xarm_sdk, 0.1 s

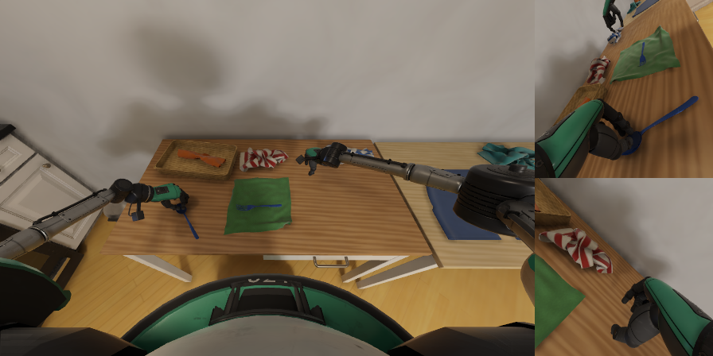R 584 -178 923, 6 1 -100, 99 14 6, 26, tips 15 18 124, 15 75 126, 7 44 74, -10 40 66, -22 39 60. L 433 352 858, 3 -3 -100, -57 82 -4, 3, tips 15 -35 124, 24 -50 125, 6 -56 125, -10 -40 66, -21 -39 60. Base. Head 0 52. Camera 76 0 1502, 62 0 -79, 0 -100 0
right.set_servo_cartesian([583.6, -178.0, 923.1, 176.3, 0.1, 98.2])
right.set_gripper_position(233)
right.move_thumb(15.3, 18.2, 124.1)
right.move_index(15.3, 75.4, 125.6)
right.move_middle(6.6, 43.6, 74.1)
right.move_ring(-10.2, 39.8, 66.2)
right.move_little(-21.6, 39.2, 60.0)
left.set_servo_cartesian([433.0, 351.7, 857.9, -177.6, 0.3, -145.0])
left.set_gripper_position(29)
left.move_thumb(15.0, -35.1, 124.4)
left.move_index(24.1, -50.3, 125.3)
left.move_middle(6.5, -56.5, 125.1)
left.move_ring(-9.7, -40.4, 66.1)
left.move_little(-21.2, -39.1, 59.7)
base.move(0.0, 0.0, 0.0)
head.move(-0.1, 51.9)

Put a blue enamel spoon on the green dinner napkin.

right.set_servo_cartesian([583.7, -178.1, 923.0, 176.3, 0.1, 98.2])
right.set_gripper_position(232)
right.move_thumb(15.3, 18.3, 124.2)
right.move_index(15.5, 75.5, 124.9)
right.move_middle(6.6, 43.3, 73.5)
right.move_ring(-10.2, 39.8, 66.3)
right.move_little(-21.4, 39.2, 59.3)
left.set_servo_cartesian([432.1, 351.3, 857.7, -177.8, 0.4, -144.7])
left.set_gripper_position(23)
left.move_thumb(15.0, -34.6, 124.4)
left.move_index(24.6, -58.2, 125.8)
left.move_middle(6.5, -58.6, 125.2)
left.move_little(-21.1, -39.2, 59.5)
head.move(0.0, 51.9)
